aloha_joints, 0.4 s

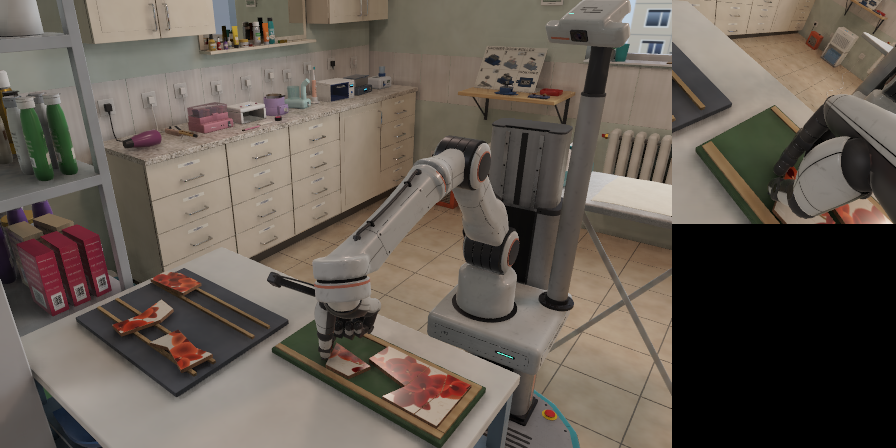R joints 2 32 75 -71 133 114, 581 -135 37, 6 -19 -98, -94 -33 0, 0, tips 21 53 176, 23 80 179, 9 62 106, -14 57 94, -30 56 85. Torso joints 359. Base. Camera 1244 387 686, -73 -55 -41, -59 81 -2
[0.036, 0.551, 1.312, -1.243, 2.313, 1.994, 0.00, 0.021, 0.053, 0.176, 0.023, 0.080, 0.179, 0.009, 0.062, 0.106, -0.014, 0.057, 0.094, -0.030, 0.056, 0.085, 0.359, 0.000, 0.000, 0.000]

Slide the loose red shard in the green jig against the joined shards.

[-0.030, 0.563, 1.297, -1.239, 2.360, 2.020, 0.00, 0.021, 0.052, 0.177, 0.023, 0.080, 0.179, 0.009, 0.062, 0.106, -0.014, 0.057, 0.094, -0.029, 0.056, 0.085, 0.359, 0.000, 0.000, 0.000]
